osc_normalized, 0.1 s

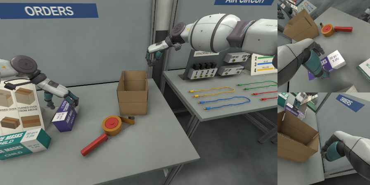R 959 -90 256, 21 13 -97, 22 96 17, 0, tips 21 55 152, 30 66 154, 6 61 153. L 673 430 124, -3 17 -98, -16 97 17, 82, tips 21 -9 154, 30 -110 155, 6 -112 154. Base. Head 0 38. Camera 240 0 564, 79 0 -62, 0 -100 0

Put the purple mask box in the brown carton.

[0.000, 0.000, 0.000, 0.000, 0.000, 0.000, 1.00, 0.000, 0.000, 0.000, 0.000, 0.000, 0.000, 0.000, 0.000, 0.000, -0.001, 0.000, -0.052, 0.000, 0.000, 0.000, -0.46, 0.000, -0.007, 0.003, 0.000, 0.000, 0.000, 0.000, 0.000, 0.000, 0.000, 0.000, 0.000, 0.000, 0.000]
